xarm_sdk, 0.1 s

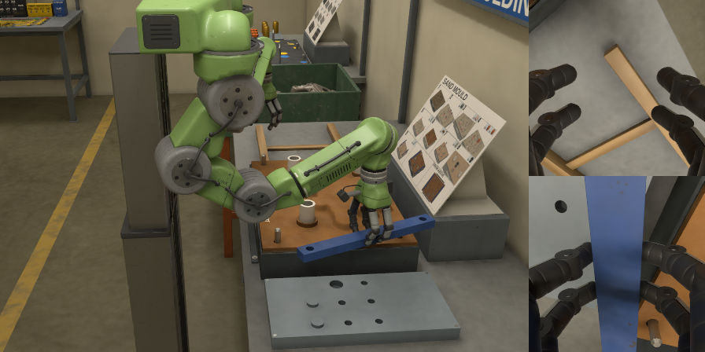R 407 -119 163, 1 -1 -100, -35 94 -1, 29, tips 19 -22 146, 18 23 146, -18 23 146, -18 -22 146. L 202 601 188, 0 0 -100, -80 59 0, 63, tips 18 39 146, 18 -40 146, -18 -39 146, -18 39 147. Base. Camera 73 -1282 891, 6 90 -43, 100 -7 0
right.set_servo_cartesian([407.3, -118.7, 163.2, -179.4, 0.3, -159.5])
right.set_gripper_position(194)
right.move_thumb(18.8, -21.8, 145.5)
right.move_index(18.4, 23.0, 146.0)
right.move_middle(-18.4, 22.9, 145.9)
right.move_ring(-18.4, -22.0, 145.6)
left.set_servo_cartesian([202.0, 600.5, 188.5, 179.8, 0.0, -126.5])
left.set_gripper_position(423)
left.move_thumb(18.1, 38.9, 146.4)
left.move_index(18.4, -39.8, 146.5)
left.move_middle(-18.4, -39.3, 146.5)
left.move_ring(-18.4, 39.2, 146.6)
base.move(0.0, 0.0, 0.0)

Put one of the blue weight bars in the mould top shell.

right.set_servo_cartesian([386.2, -83.6, 176.7, -179.8, 0.1, -169.0])
right.set_gripper_position(93)
right.move_thumb(18.6, 12.6, 126.5)
right.move_index(18.4, -25.1, 115.6)
right.move_middle(-18.4, -24.8, 116.0)
right.move_ring(-18.4, 24.4, 115.9)
left.set_servo_cartesian([201.4, 600.7, 188.5, 179.8, 0.1, -126.5])
left.set_gripper_position(425)
left.move_thumb(18.1, 39.1, 146.4)
left.move_index(18.4, -40.3, 146.5)
left.move_middle(-18.4, -39.7, 146.5)
left.move_ring(-18.4, 40.1, 146.6)
base.move(0.1, 0.0, 0.0)
